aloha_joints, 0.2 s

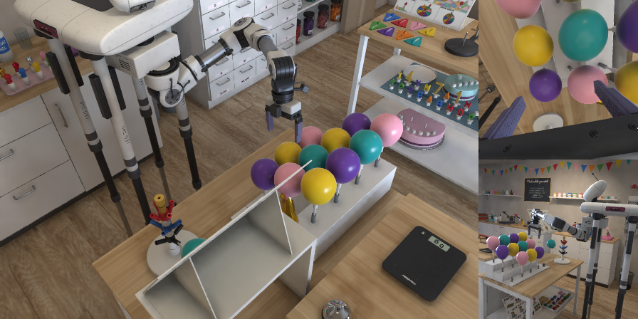R joints -74 109 76 109 68 87 58, 692 93 1125, 13 -11 -99, 98 -12 14, 110. Torso joints 687. Base. Camera 1250 -767 2004, -47 54 -70, 78 63 -5
[-1.293, 1.895, 1.320, 1.911, 1.180, 1.517, 1.020, 1.00, 0.687, 0.000, 0.000, 0.000]

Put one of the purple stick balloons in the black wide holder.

[-1.324, 1.882, 1.321, 1.849, 1.255, 1.553, 1.260, 1.00, 0.687, 0.000, 0.000, 0.000]
